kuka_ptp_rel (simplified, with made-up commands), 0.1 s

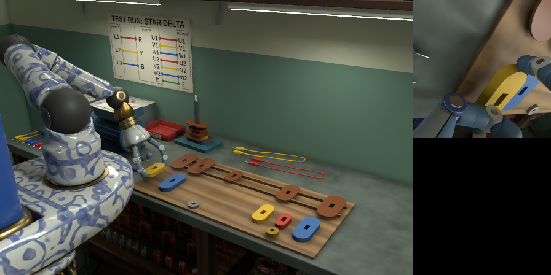R joints -81 71 -61 123 58 43 72, 384 69 37, 1 -45 -89, 1 -89 45, 74, tips 0 27 98, 46 24 147, -51 25 148. Torso joints 588. Base. Camera -529 -857 693, 73 55 -39, 59 -81 -3

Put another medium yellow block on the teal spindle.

PTP_REL {A1 -0.61, A2 -1.56, A3 -1.56, A4 0.17, A5 -1.93, A6 -0.41, A7 -2.39}
GRIP(59.5)
